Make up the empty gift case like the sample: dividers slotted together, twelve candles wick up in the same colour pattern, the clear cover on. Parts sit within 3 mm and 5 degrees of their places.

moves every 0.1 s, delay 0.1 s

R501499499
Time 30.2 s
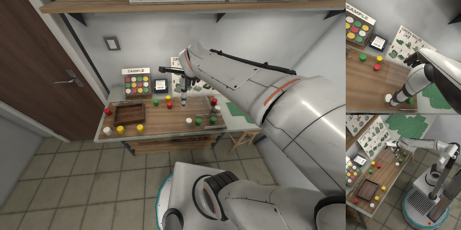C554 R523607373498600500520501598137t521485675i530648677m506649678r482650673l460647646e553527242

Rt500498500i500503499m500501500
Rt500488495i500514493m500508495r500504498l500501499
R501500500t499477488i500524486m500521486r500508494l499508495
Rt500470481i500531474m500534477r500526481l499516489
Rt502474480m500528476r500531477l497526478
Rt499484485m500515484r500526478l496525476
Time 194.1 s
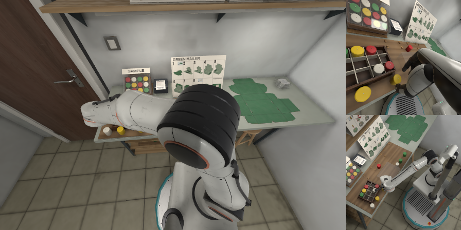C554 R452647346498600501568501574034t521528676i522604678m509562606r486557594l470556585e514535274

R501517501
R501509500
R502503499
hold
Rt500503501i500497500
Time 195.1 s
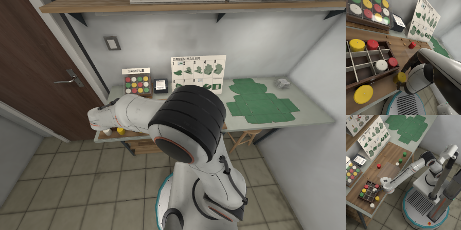C554 R453655346498600500568501574021t521537677i522595678m509562606r486557594l470556585e511537276

Rt501512497i501489497l501500496
Rm500500495r500500496l501501496
Rt501512497i501488497m500500496r500500496l501501496
Rm500500496r500500496
Rm500500496r500501496l500501497
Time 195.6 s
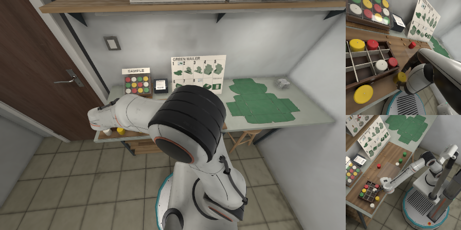C554 R453655346498600500568501574019t522539676i522595678m509563599r486557589l470557580e511537276

Rm500500496r500501496l500501497
Rm500500496r500501496l500501497
R501497499m500500496r500501496l500501497
R501488500m500500496r500501497l500501497
R499477500
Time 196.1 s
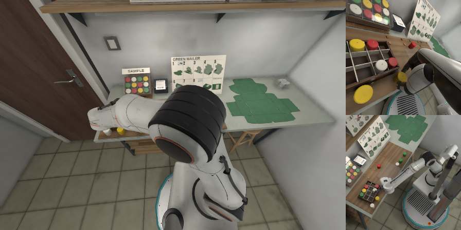C554 R453655346498600500568501574019t522539676i522595678m509563593r486558583l469558575e512537276

R493467502m500501497r499502498
R485462504
R471469507
R459480508
R452492509
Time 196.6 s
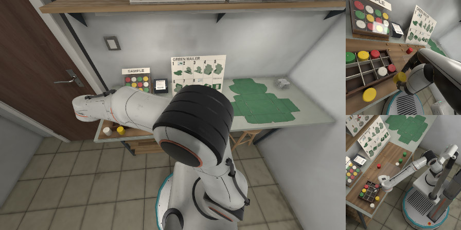C554 R445639348498600501568501574019t522539676i521595678m509564589r486560580l469559573e512537275

R451498509
R452501509
R455502509
R463507507
R471511506500499501500
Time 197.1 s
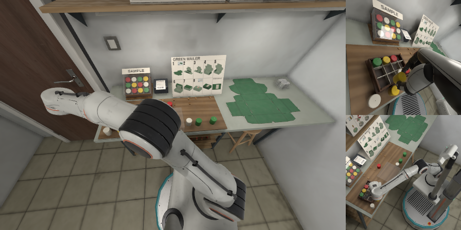C554 R420637353499600500568500573019t522539676i521595678m509564589r486560580l469559573e493551282

R484514504t500511498r500502499
R494513502
R500508500
R500503500
hold
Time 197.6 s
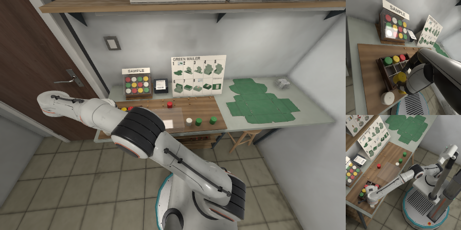C554 R412643355499600500568501574019t521539676i521594678m509564589r486561580l469559573e486560284

hold
hold
R501503501500500501500
R501507503
R501512502
R500515500
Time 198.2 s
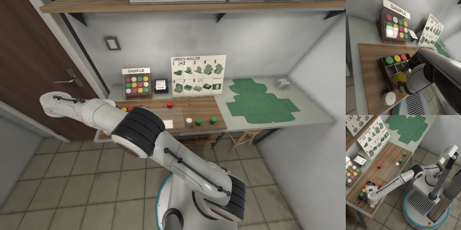C554 R412645356498600500568501574019t521539676i521594678m509564589r486561579l469559573e486560285

R500515499
R501512499
R502507500
R502503500
hold
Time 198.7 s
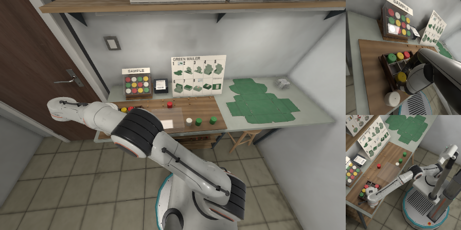C554 R412653356498600500568501574019t521539676i521594678m509564589r486561579l469559573e484562285

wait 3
R502499499
hold
Rt501509498i501491498
R501500499t500503499i500497499
Rt500499500i500501500
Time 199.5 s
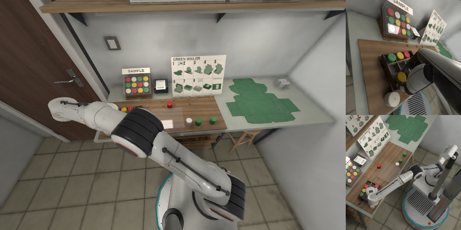C554 R412653356498600500568501574020t521538676i521595678m509564589r486561579l469559573e485562285

Rt500498500i500501500
Rt500497500i500501500
Rt500497500i500502500
Rt500496500i500503500
hold
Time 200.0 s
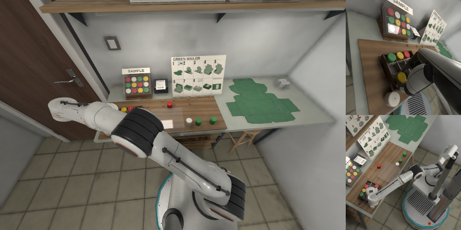C554 R412653356498600500568501574023t521536676i521597678m509564589r486561579l469559573e485562285

Ri500503500
hold
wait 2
R502489500t500500501
R504478500i501501500
R516470500500501500500i500499500m500499506r500497504l500499502
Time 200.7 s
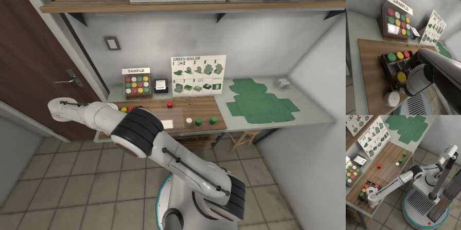C554 R412652356498600500567501574028t520533676i521600678m509564589r486561580l469559573e485561285

R530471499500502500500t501497500i500502501m500499508r500498504l501497508
R542479501500502500500t501495499i500504500m499501510r500497509l500499506
R550490502500503500500i500504500m499500509r500500506l500499503
R554497502500503499500t500497500m500499508r500499504l500500502
R555499501500503499500m500500503r500500503l501500503
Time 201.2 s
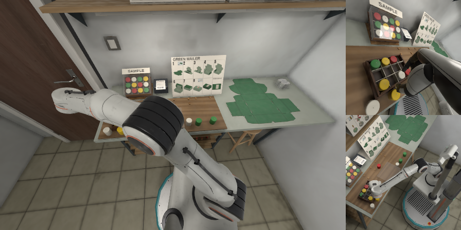C554 R428640356497600500570502572033t521529676i522604678m509563599r486558588l469557579e498547282

R555501501500504499500m500500503r500500503l501500502
R556501501500504499500m500500502r500500503l501500502
R555500501500503499500r500500503l500500502
R553498501500503499500r500499502
R554499501500503498500r500499502l500499502
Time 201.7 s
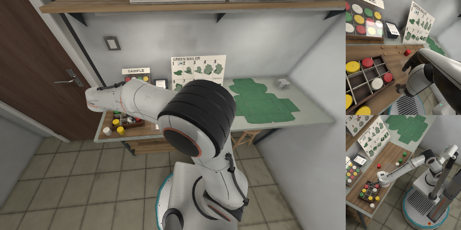C554 R458641357496600501573502568034t521528677i522605678m509562605r486558592l469557582e517535277

R554499502500504498500
R553499502500504499500l501499501
R554499501500503499500
R553500500500503499500
R553501500501503498500
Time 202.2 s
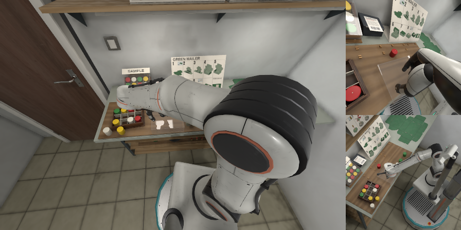C554 R486641357497600500577502564034t521528677i522605678m509562605r486557594l470556584e533529270

R554501500501503498500
R553499500500503499500
R555499501500504499500
R554499501501504498500
R553498501501503498500
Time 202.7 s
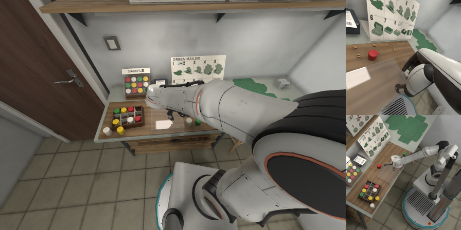C554 R515641357496600500580503559034t521528677i522605678m509562605r486557594l470556584e545526260

R554497502501503498500
R553500502501503499500
R548504501500503499500
R536509501500503498500
R522512501
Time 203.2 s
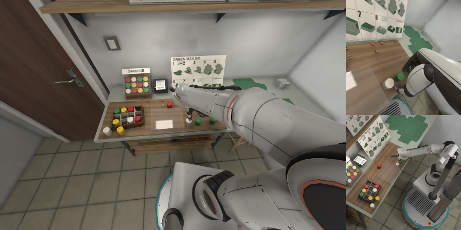C554 R543642358496600500583503555034t521528677i522605678m509562605r486557594l470556584e550526251

R511510501501501498500
R505504501
hold
R501500500
hold
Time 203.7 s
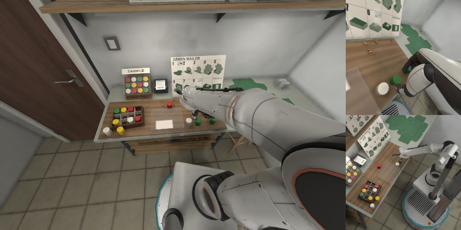C554 R549646358498600501584501554034t521528677i522605678m509562605r486557594l470556584e549526252

hold
hold
hold
R500500500
hold
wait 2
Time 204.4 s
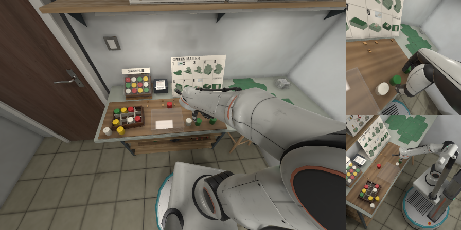C554 R549646358498600501584501554034t521528677i522605678m509562605r486557594l470556584e549526253

R500511500
R499522499
R499524499501500500500
R500517499
R500509499
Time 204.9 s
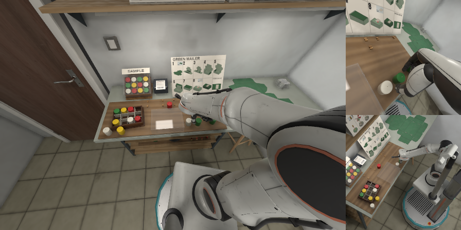C554 R548654358498600502584500554034t521528677i522605678m509562605r486557594l470556584e548526258

hold
hold
R501499500t500504500i500498500
Rt500509500i500492500
Rt500513500i500489500
Rt500511500i500489500
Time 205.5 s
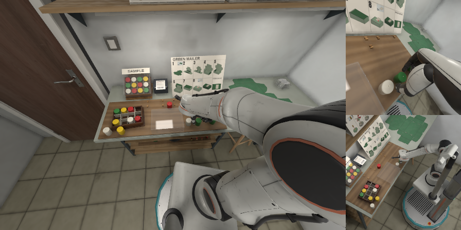C554 R548655358498600502584500554030t521531677i522602678m509562605r486557594l470556584e547526260

Rt500502500i500498500
Rt501504498i501496498m500500498r500500498l500500499
Rt501509497i501491497m500499495r500500496l501500496
Rt501511497i501489497r500500496
Rm500500495r500500496l501501496
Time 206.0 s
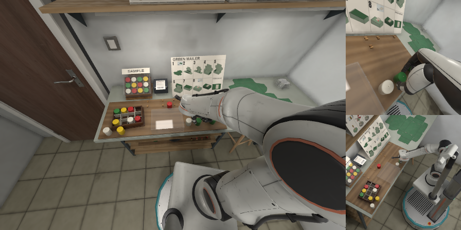C554 R548655358498600502584500554019t521539676i522595677m509562603r486557592l470556583e547526260

Rm500500495r500500496l501501496
Rr500500496
Rm500500496r500501496l500501497
Rm500500496r500501496l500501497
R501498499
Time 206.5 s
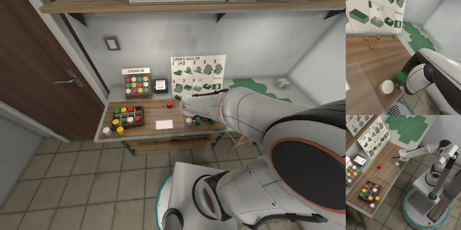C554 R548655358498600502584500554018t522539676i522595677m509561596r486557586l470557577e547526260

R500488499m500500496r499501496l500501497
R499476500
R494463501m500501497r499501497l500501498
R488457501
R475462503m500502499r500502499l500501499
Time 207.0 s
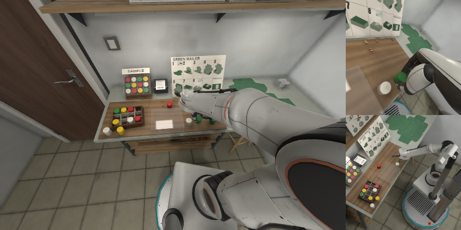C554 R547646358498600503584500554018t522539676i522595677m509562590r486558581l469559573e549526253

R463472506
R454485507
R451494507t500510498r499502499
R449498507
R449499507
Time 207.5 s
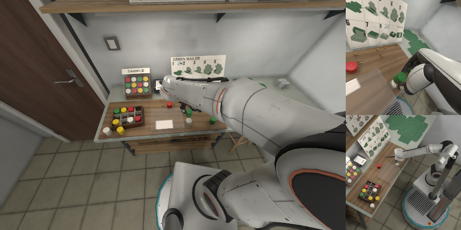C554 R527633361499600503585499553019t521539676i522595677m509564589r486560580l469560572e548526257

R449500507
R449500506
R449500507
R448500508
R449501509
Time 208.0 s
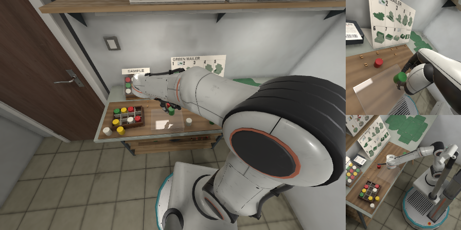C554 R500633365499600502585499553019t521539676i522595677m509564589r485561579l469560572e536528270

R449501508
R450501507
R448501507
R448501506
R450500505
